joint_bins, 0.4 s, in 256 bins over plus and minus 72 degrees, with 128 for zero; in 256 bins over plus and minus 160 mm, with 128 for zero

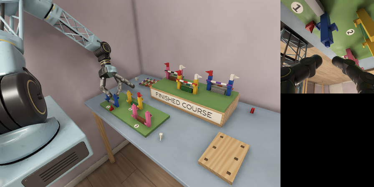R joints -72 50 -44 110 17 62 55, 481 255 135, -24 -49 -84, 82 -56 9, 18, tips 0 -22 176, 30 125 157, 0 20 178, -30 125 157. Torso joints 500. Base. Camera 114 -432 544, 56 66 -50, 72 -69 -12

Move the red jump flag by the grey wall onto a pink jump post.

142 138 128 119 155 154 160 31 128 128 128 128 128 128 128 128 128 128 128 128 128 128 128 128
